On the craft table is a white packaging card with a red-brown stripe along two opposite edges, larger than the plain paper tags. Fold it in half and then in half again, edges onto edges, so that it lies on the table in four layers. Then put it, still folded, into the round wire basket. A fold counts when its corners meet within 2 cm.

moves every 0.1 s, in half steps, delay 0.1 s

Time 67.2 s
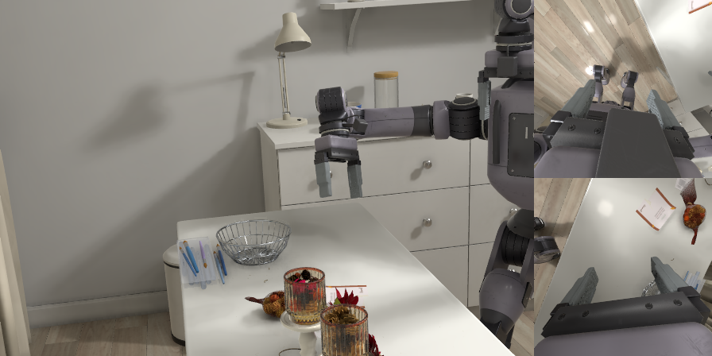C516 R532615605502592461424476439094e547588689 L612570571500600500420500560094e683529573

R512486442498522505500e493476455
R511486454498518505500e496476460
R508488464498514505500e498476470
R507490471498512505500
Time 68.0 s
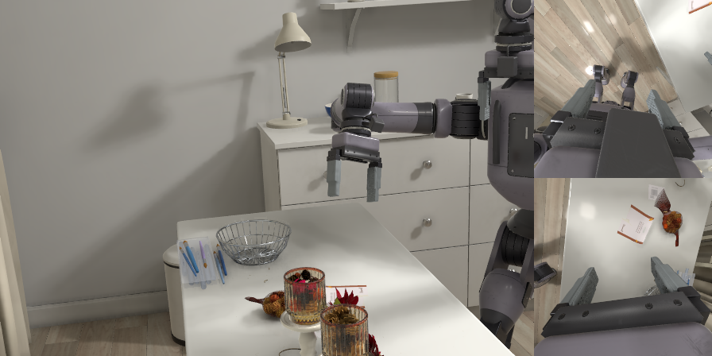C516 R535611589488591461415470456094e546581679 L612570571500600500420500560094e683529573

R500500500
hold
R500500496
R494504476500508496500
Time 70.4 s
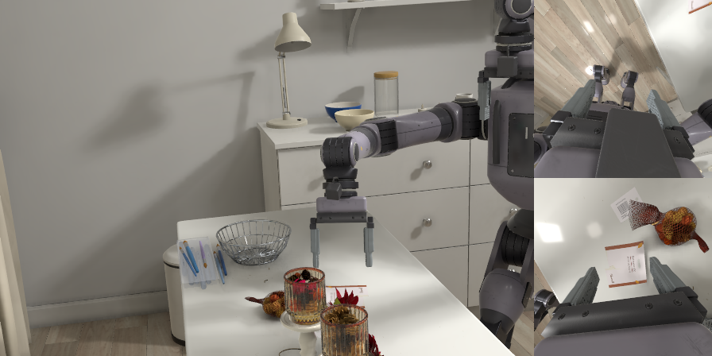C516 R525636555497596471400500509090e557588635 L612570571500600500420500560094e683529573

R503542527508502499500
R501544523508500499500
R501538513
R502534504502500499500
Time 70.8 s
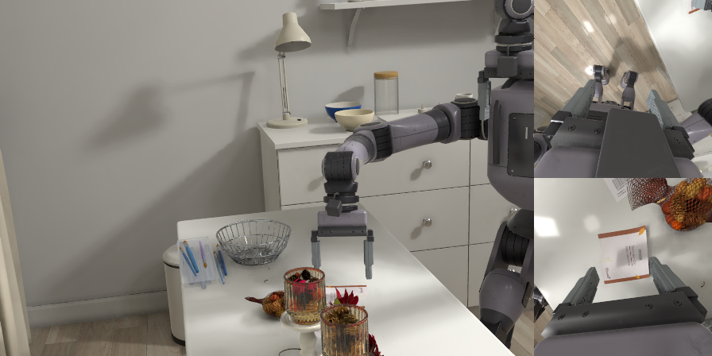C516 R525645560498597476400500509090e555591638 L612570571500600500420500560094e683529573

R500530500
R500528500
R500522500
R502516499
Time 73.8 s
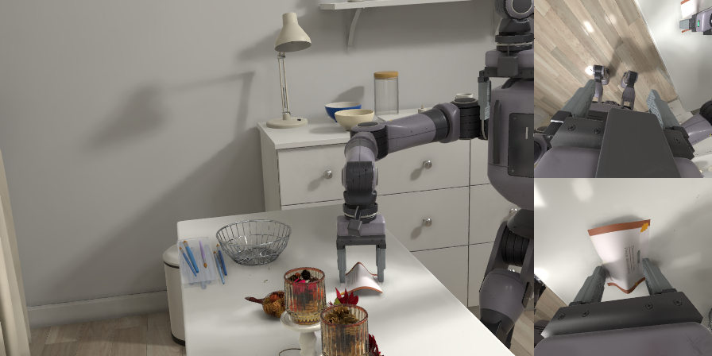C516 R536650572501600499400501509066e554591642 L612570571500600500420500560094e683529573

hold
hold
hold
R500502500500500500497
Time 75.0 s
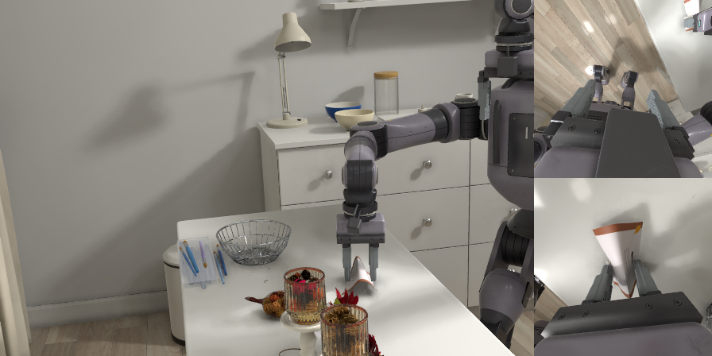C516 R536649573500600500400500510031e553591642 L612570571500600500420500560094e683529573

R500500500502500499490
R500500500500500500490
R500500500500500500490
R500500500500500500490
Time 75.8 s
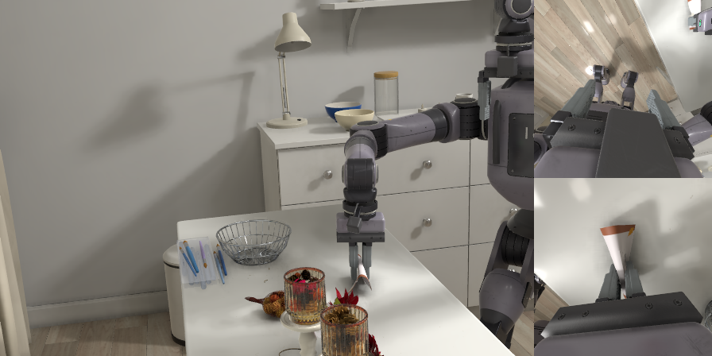C516 R536648573500600500400500510041e554590642 L612570571500600500420500560094e683529573

hold
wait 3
R500498500
R499488494
R499476483500500500476
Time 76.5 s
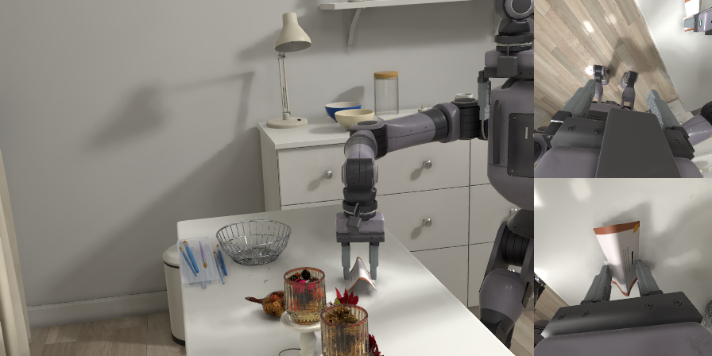C516 R536648573500600500400500510043e554590642 L612570571500600500420500560094e683529573

R500470480
R499474483
R498484490
hold
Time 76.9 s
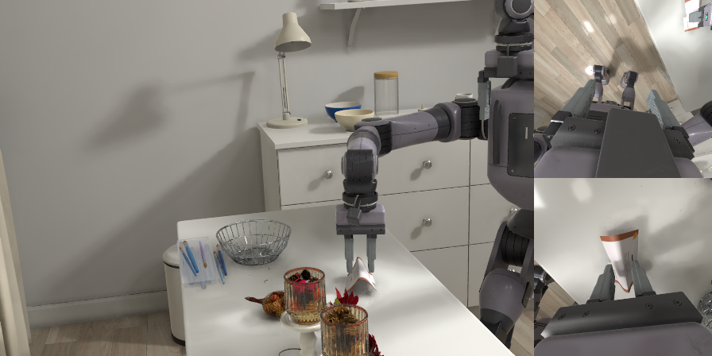C516 R535642569500600500400500510019e556588637 L612570571500600500420500560094e683529573

R500498500
R500500500500500500480
R500500500
hold
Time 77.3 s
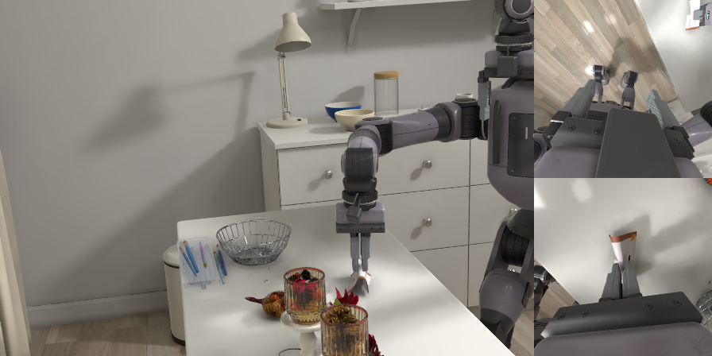C516 R535642569500600500400500510002e556587637 L612570571500600500420500560094e683529573

hold
hold
hold
R500502500
R500504500
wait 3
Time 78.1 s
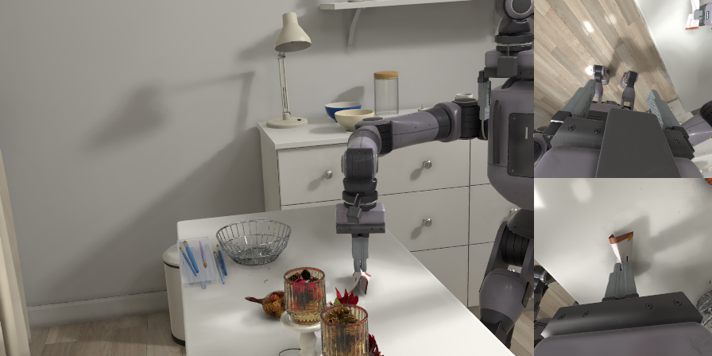C516 R535642569500600500400500510002e556587637 L612570571500600500420500560094e683529573

R500496500
R500490500501500502500
R497490499501500517500
R496494500502498534500
R496498500503498551500
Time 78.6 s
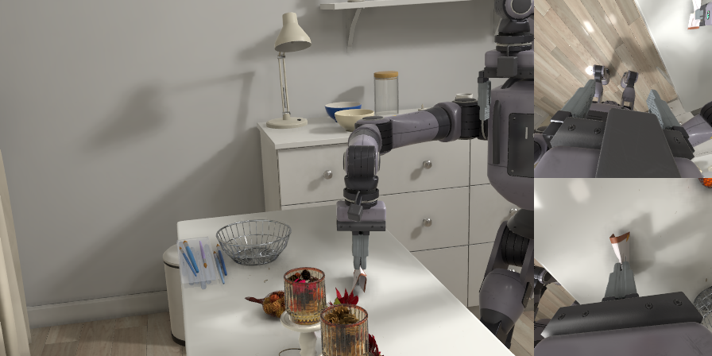C516 R535641569495600501401495510002e556586637 L612570571500600500420500560094e683529573

R494500501504498564500
R494504501504496570500
R494506501503496568500
R493510499503496562500
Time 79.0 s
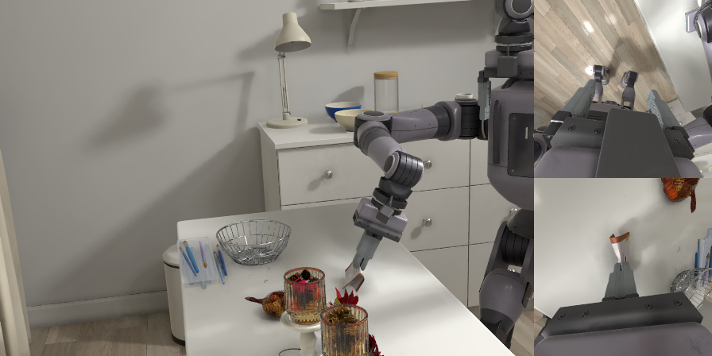C516 R534641569448585504415448506002e556584637 L612570571500600500420500560094e683529573

R495512498502498554518
R497508499502498534500
hold
hold
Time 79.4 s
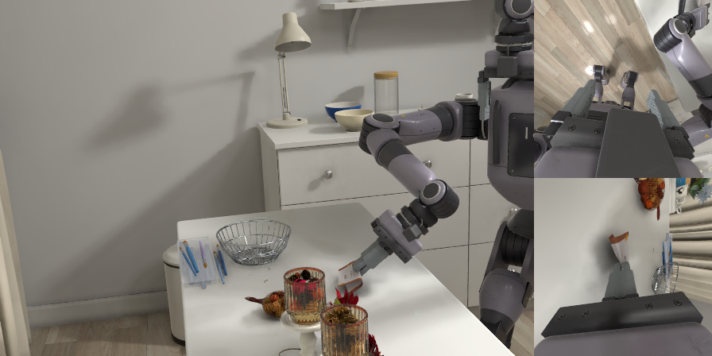C516 R533643569423564504436423503002e559586633 L612570571500600500420500560094e683529573

hold
hold
R503500501498500496500
R513494501499500483500
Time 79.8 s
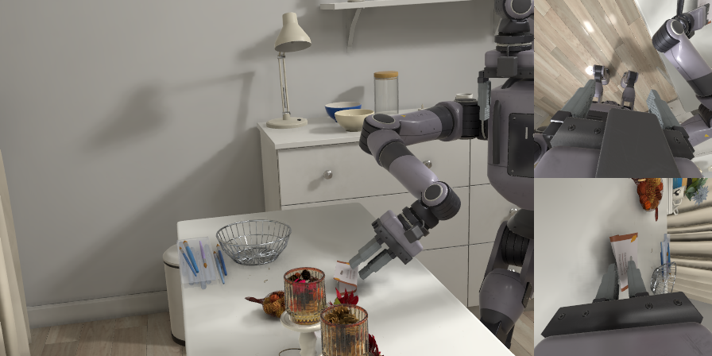C516 R533643569424564504436423503020e559586633 L612570571500600500420500560094e683529573

R526492500498500466500
R528498499498500451500
R524512500500500439500
R520520500500500435500
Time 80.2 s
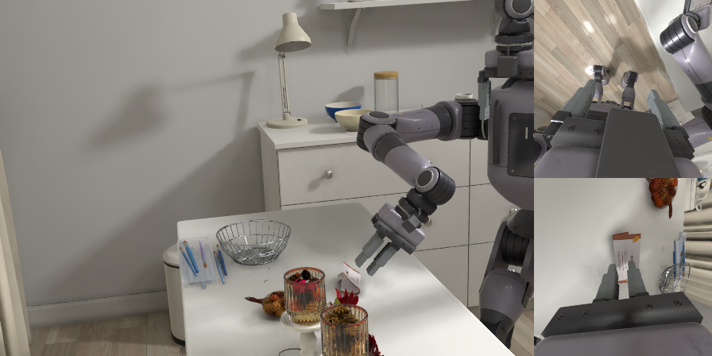C516 R538642569444583503417444504020e556585637 L612570571500600500420500560094e683529573

R517524499498500435500
R515526500498500440500
R511526500497500449500
R508526499499500463500
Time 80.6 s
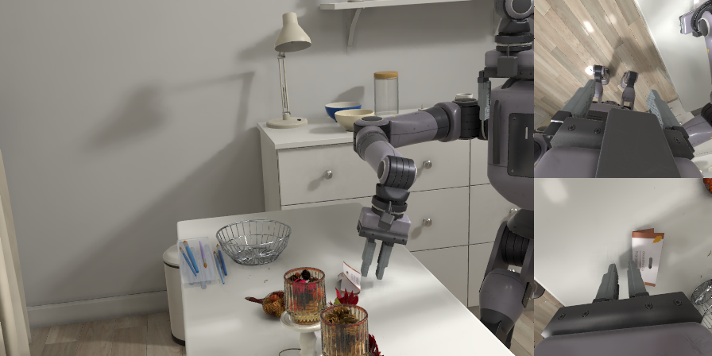C516 R541647569487599501401487505020e555589639 L612570571500600500420500560094e683529573

R504528498500500480500
R502524499
R500524500499500498500
R498514501
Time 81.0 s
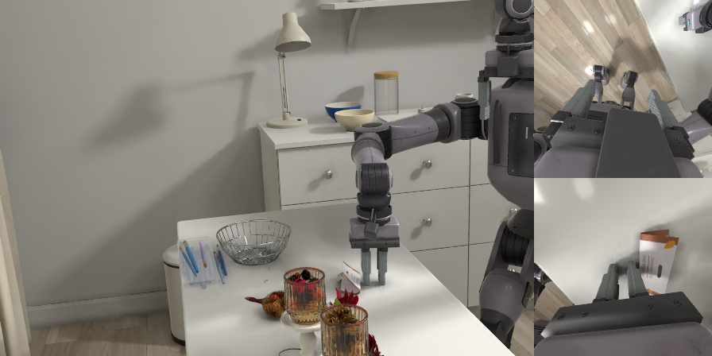C516 R542650568500600500400500505019e556591638 L612570572500600499420500560094e683529573

R498502501
R498494501
R498488501
R500482500
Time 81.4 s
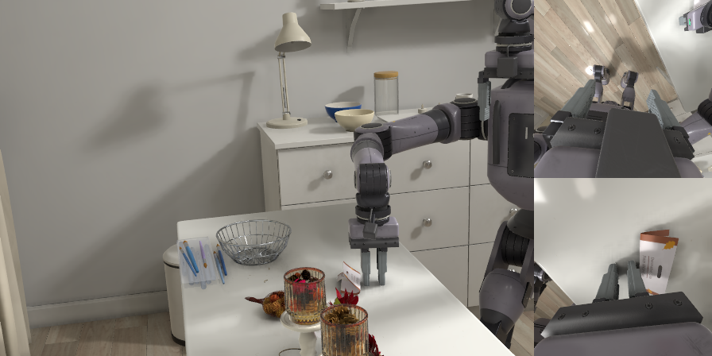C516 R542649568501600500400501505020e555591638 L612570571500600500420500560094e683529573

R500478500501500502500
R500466500
R500456500500496500508
R498458501500470500500
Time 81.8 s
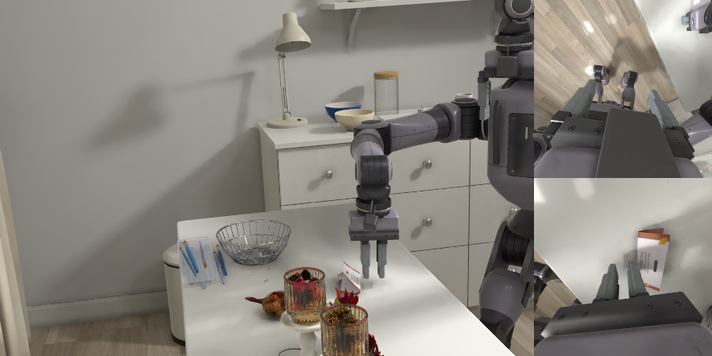C516 R542644568500600500400500505020e555588638 L612570571500600500420500560094e683529573

R496464502501440502540
R494474501503420501540
R494482501503408501536
R494488501503402501500
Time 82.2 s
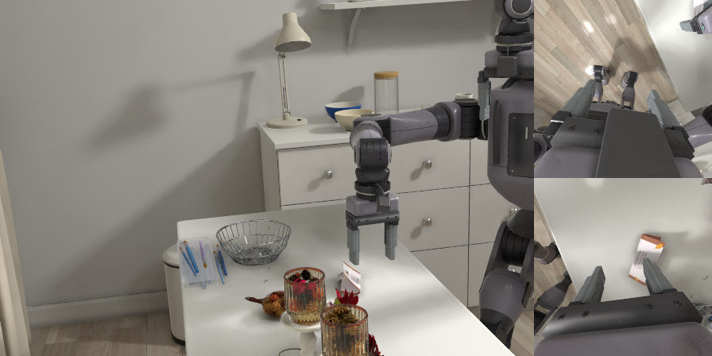C516 R541637568500600500408500461082e555585638 L612570571500600500420500560094e683529573

R494492501503402501500
R496496500504402500500
R496498500503404501500
R498498501503416501500
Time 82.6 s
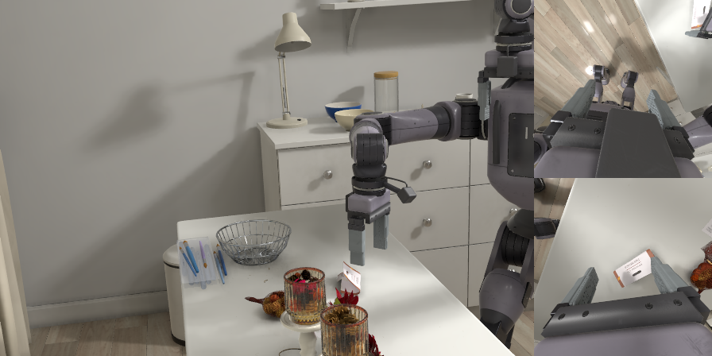C516 R540635569500600501457501410093e556584638 L612570571500600500420500560094e683529573

R498500501503436501500
R500502500502464499500
hold
hold
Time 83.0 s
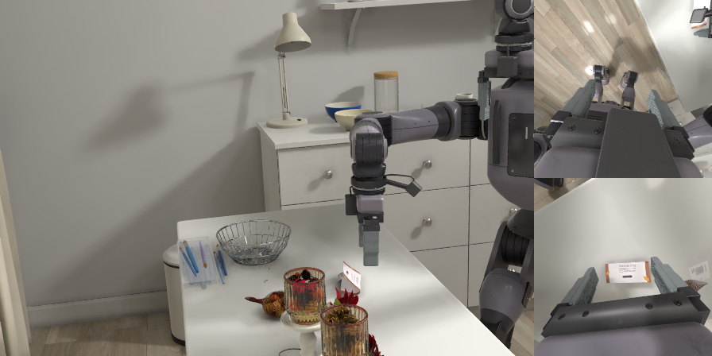C516 R540635569500600501495501400093e556584638 L612570571500600500420500560094e683529573

hold
hold
R487502499500502500500
R472506497500506500500
R465516495500512500500
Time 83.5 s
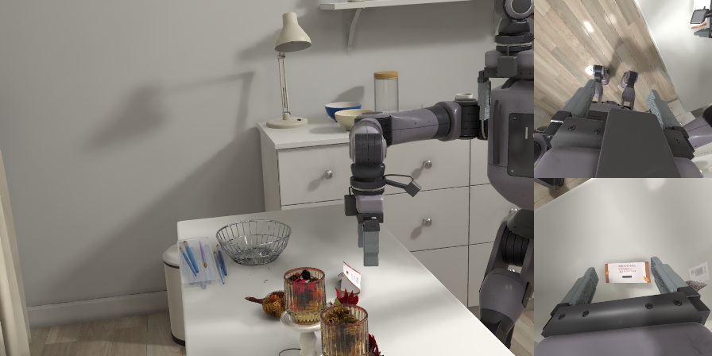C516 R538635569500600500493501400093e556584637 L612570571500600500420500560094e683529573

R465524495498514501500
R473526499498510501500
R487524499
R496524500
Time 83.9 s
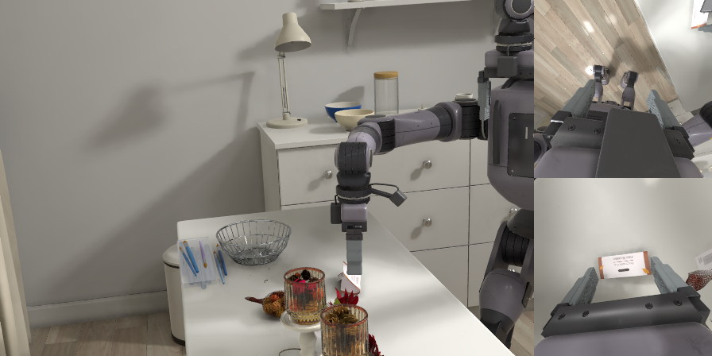C516 R532640568500600500485500401093e557586635 L612570571500600500420500560094e683529573

R496526500
R496526500
R497524499
R498524501
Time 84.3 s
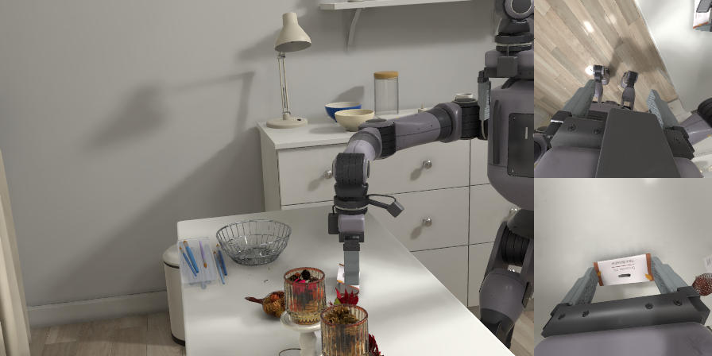C516 R531646568500600500485500401093e558589635 L612570571500600500420500560094e683529573

R498526501
R500524500
R500524500
R498530501
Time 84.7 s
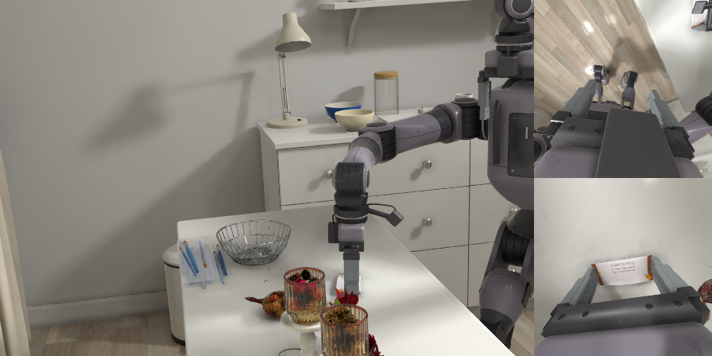C516 R531649568500600500485500401093e558591635 L612570571500600500420500560094e683529573

R498538501
R498540501
hold
hold
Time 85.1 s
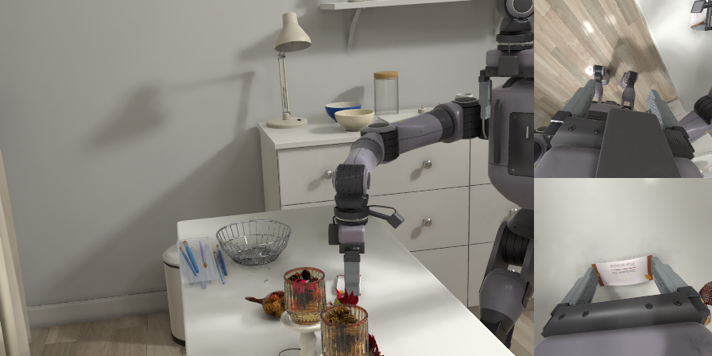C516 R531650568500600500486500401093e559591633 L613570572500600499420500560094e683529573

R498540501500500500492
hold
hold
hold
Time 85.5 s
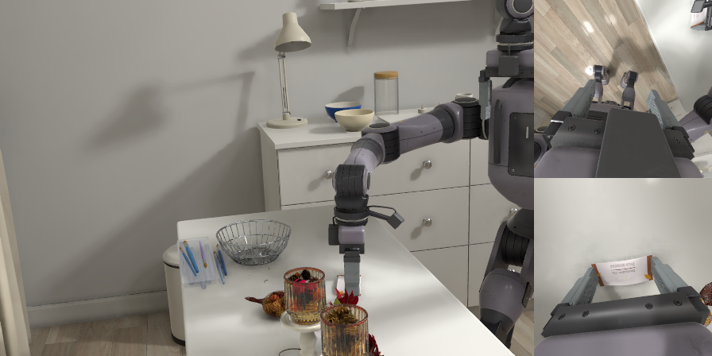C516 R531650568500600501486501401093e559591633 L613570572500600499420500560094e683529573

hold
hold
hold
hold
R498526501498500501490
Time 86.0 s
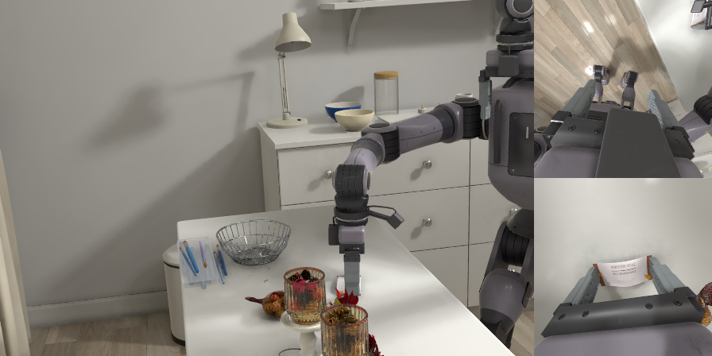C516 R531650568500600501486501401088e559591633 L613570572500600499420500560094e683529573

R498516501498500501490
R499514503500500500490
R498514501
hold
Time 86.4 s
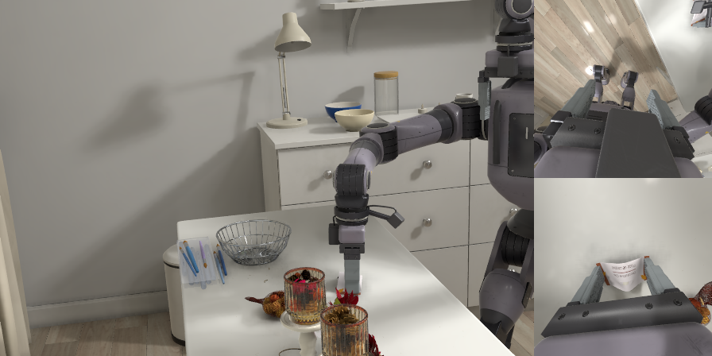C516 R531650568500600501486500401071e558591634 L612570572500600500420500560094e683529573

R498514501499500498490
R499510503499502498490
R499506503500502500490
R499504503
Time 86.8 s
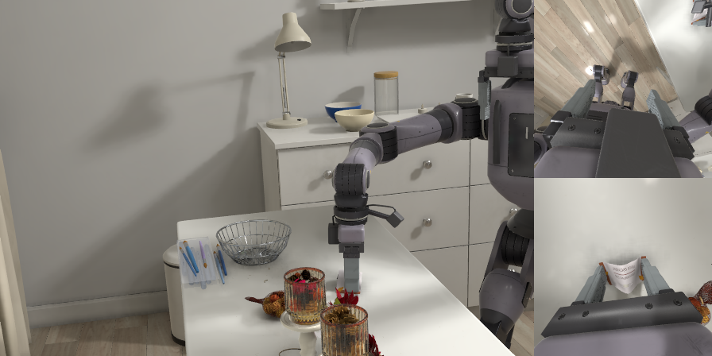C516 R531649568500600500485500401053e558590634 L612570572500600500420500560094e683529573

R499506503502500499490
R499506503502500499490
R500506500500500500490
R500504500500500500490
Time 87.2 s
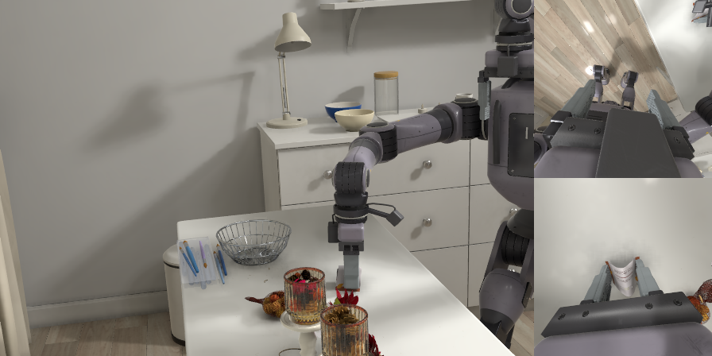C516 R531649568500600500485500401035e558590634 L612570572500600500420500560094e683529573

R499506503502500499490
R499504503502500499490
R501504502500500500490
R501504502500500500490
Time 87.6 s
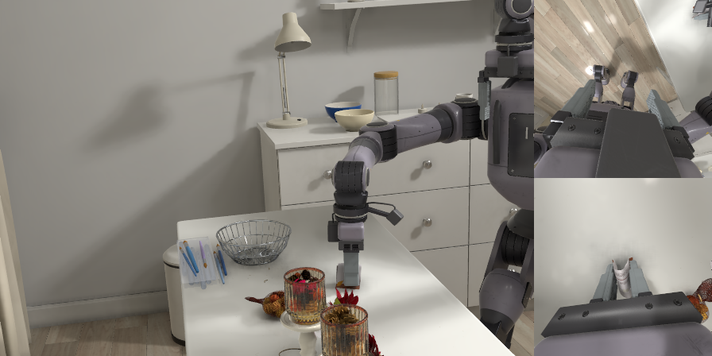C516 R531648568500600500485500401017e558590634 L612570571500600500420500560094e683529573

R501504502502500499491
R500502500502500499491
R500502500500500500533
hold
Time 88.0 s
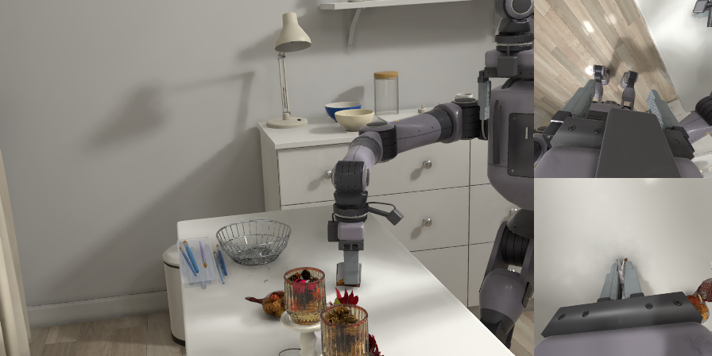C516 R531648568500600500485500401011e558590634 L612570571500600500420500560094e683529573

hold
hold
hold
hold
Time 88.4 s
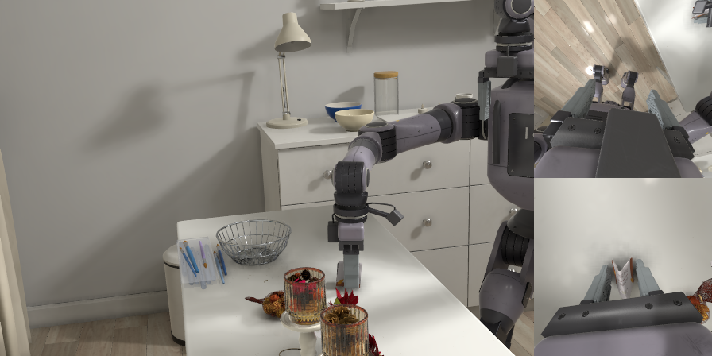C516 R531649568500600500485500401044e558590634 L612570571500600500420500560094e683529573

hold
hold
R498496501
R492480501
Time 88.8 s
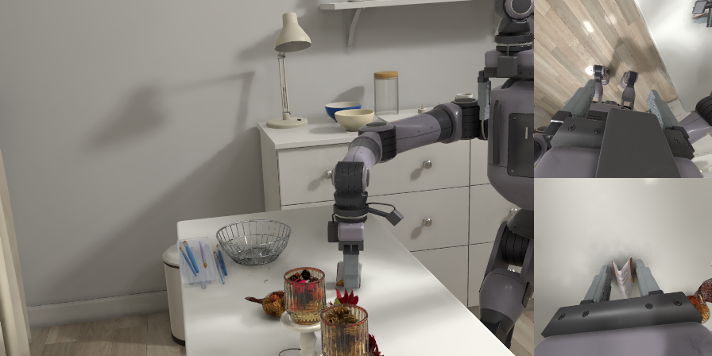C516 R531648568500600500485500401044e558590634 L612570571500600500420500560094e683529573

R484464503500500500476
R483462501
R486474502
R492486501
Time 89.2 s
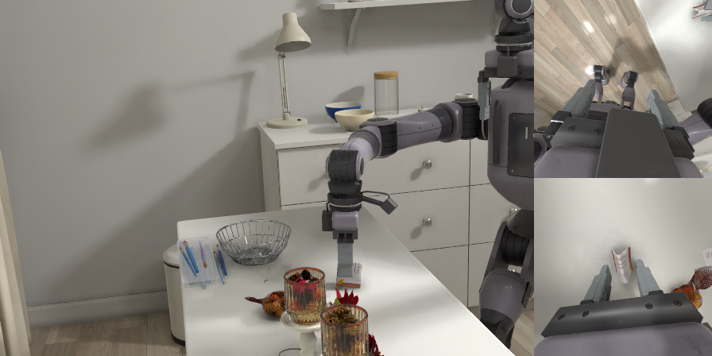C516 R528642569500600500485500401026e558587633 L612570571500600500420500560094e683529573

hold
hold
R498502501501500502490
R498502501500500500490
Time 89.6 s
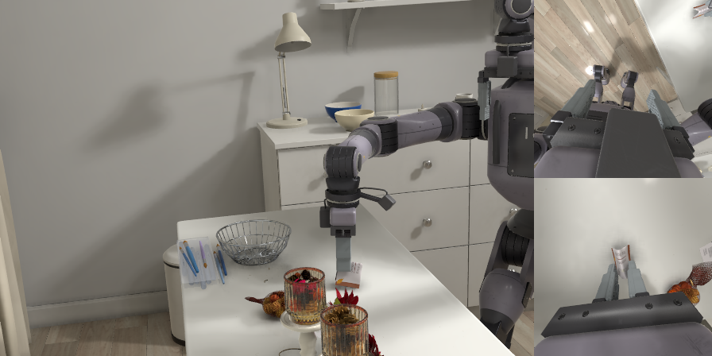C516 R527641569500600500485500401011e558586633 L612570571500600500420500560094e683529573

R500500500500500500495
R500500500500500500495
R500500500500500500495
hold
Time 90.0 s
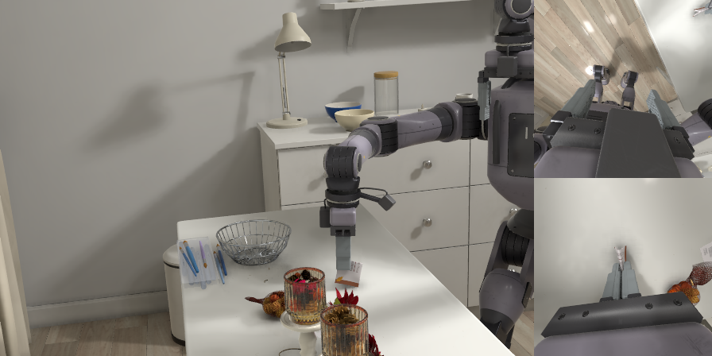C516 R527641569500600500485500401006e558586633 L612570571500600500420500560094e683529573

hold
hold
R500502500500500500490
hold
hold
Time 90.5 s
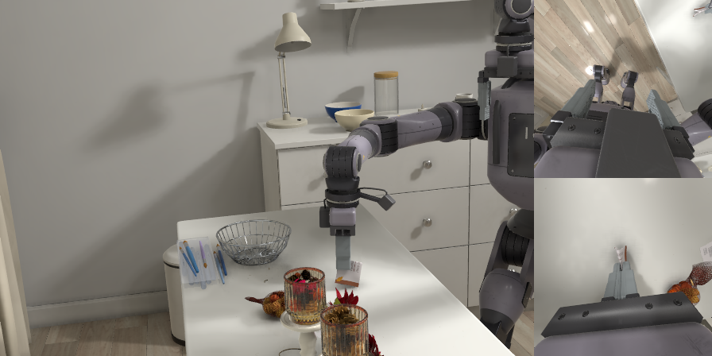C516 R527641569500600500485500401003e558586633 L612570571500600500420500560094e683529573

hold
R500494500
R500490500498500501500
R501492497484498503500
R501496497467496504500
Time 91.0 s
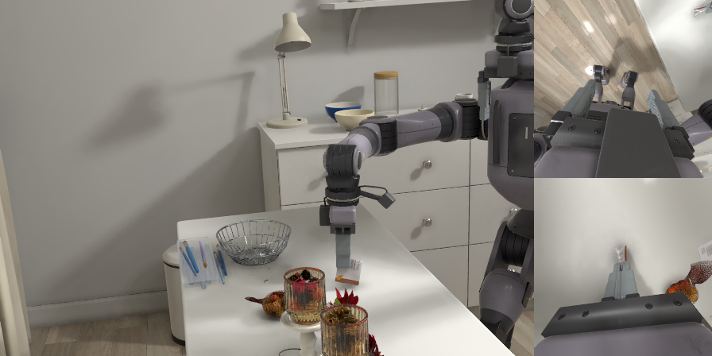C516 R527640568499600495486495401003e556586637 L612570571500600500420500560094e683529573

R501502497450492504500
R504504494436490504500
R506506493429490502500
R506506493429492502500
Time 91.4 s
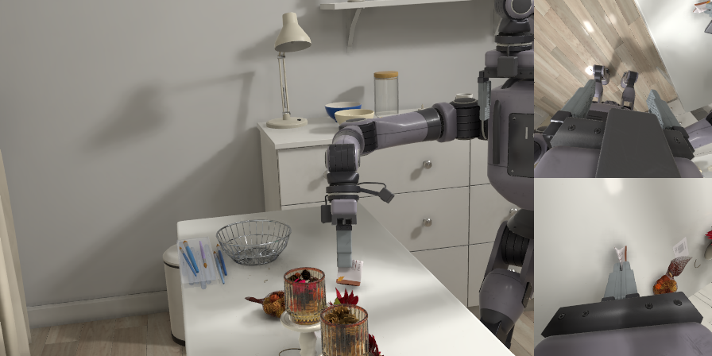C516 R527640568496592461491460409003e549591654 L612570571500600500420500560094e683529573

R506508493433492501500
R504510494444492501517
R499508498465496500500
hold
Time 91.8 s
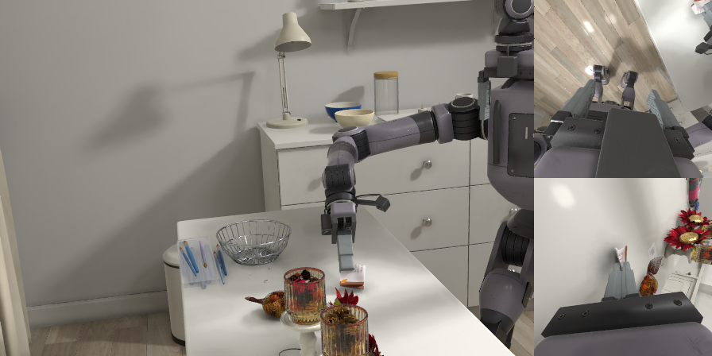C516 R527642567496566425496424435003e547601677 L612570571500600500420500560094e683529573

hold
R501500502503500501500
R501496513518500501500
R500494524535500500500
